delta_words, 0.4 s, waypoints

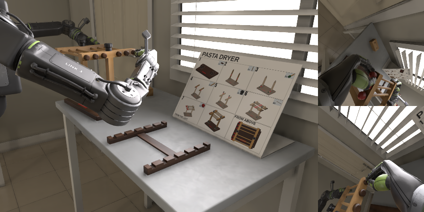R -91 149 1111, -66 0 75, 75 1 66, 0, tips 15 46 123, 23 51 126, 5 48 124, -10 43 56, -22 42 51. L -300 147 1345, 68 2 -73, -36 -87 -35, 13, tips 15 -33 123, 24 -60 124, 6 -61 125, -10 -43 56, -22 -42 51. Base. Camera 401, 0 33 95, 100 0 0

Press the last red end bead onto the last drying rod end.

R right 0t502515493i498490496m501493496r500500500l500500500 L right 4 up 1 near 5 close 13t502483495i498509497m500508497r500501500l501500500 B500500500
